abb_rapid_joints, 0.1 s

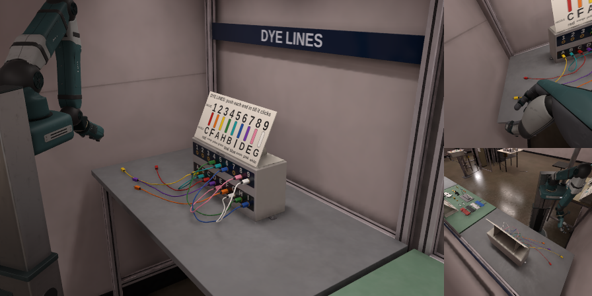R joints -13 51 140 -61 90, 486 132 226, 46 72 -51, 63 -67 -39, 16, tips 15 25 125, 15 68 126, 7 44 74. Torso joints 904. Base. Camera -829 -926 737, 88 32 -34, 34 -94 -1
MoveAbsJ [-13.0,50.9,140.4,-61.3,90.0], vmax, fine, tool0;
g_MoveTo 15.8;
Set_thumb [14.6,25.2,124.5];
Set_index [15.3,68.4,125.5];
Set_middle [6.6,43.5,74.3];
Set_torso [903.6];
Set_base [0.0,0.0,0.0];

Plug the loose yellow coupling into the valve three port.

MoveAbsJ [-12.9,50.8,140.7,-61.7,89.9], vmax, fine, tool0;
g_MoveTo 16.0;
Set_thumb [14.8,25.0,124.5];
Set_index [15.3,68.3,125.5];
Set_middle [6.5,43.7,73.8];
Set_base [19.6,0.3,1.9];
